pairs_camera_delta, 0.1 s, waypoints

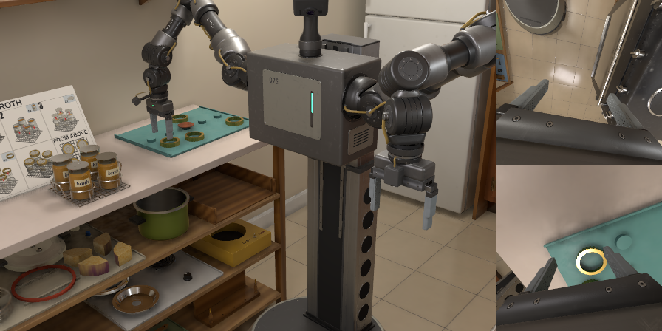R -312 -120 2163, 3 92 39, -65 -28 71, 88. L 308 96 1205, 3 92 39, 70 26 -66, 110. Base. Camera 801, -4 -92 -39

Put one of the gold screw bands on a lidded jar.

R: position x=+18 y=-3 z=+42 rotation rx=+0.1 ry=-1.0 rz=-0.5 | L: position x=+0 y=+0 z=+0 | base forward=+1 left=+0 turn_left=+0.0
